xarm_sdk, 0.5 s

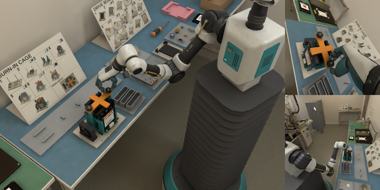R 491 -337 1057, 0 0 -100, 89 -46 0, 27, tips 4 24 123, 26 63 125, 3 69 126, -10 43 56, -22 42 51. Base. Camera 934 601 2154, -38 -55 -74, -83 56 1
arm.set_servo_cartesian([490.6, -336.6, 1057.5, -179.9, 0.0, 62.7])
arm.set_gripper_position(240)
arm.move_thumb(4.2, 24.3, 123.2)
arm.move_index(25.6, 63.5, 125.3)
arm.move_middle(3.2, 69.3, 126.2)
arm.move_ring(-10.0, 42.8, 56.0)
arm.move_little(-22.0, 41.6, 50.8)
base.move(0.0, 0.0, 0.0)

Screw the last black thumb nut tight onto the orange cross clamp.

arm.set_servo_cartesian([490.2, -335.6, 1057.9, -179.9, -0.4, 64.4])
arm.set_gripper_position(345)
arm.move_thumb(14.5, 19.8, 124.0)
arm.move_index(24.0, 74.1, 125.0)
arm.move_middle(6.2, 73.9, 125.4)
arm.move_ring(-10.0, 40.8, 62.0)
arm.move_little(-20.7, 39.5, 59.4)
base.move(0.0, -0.1, 0.0)
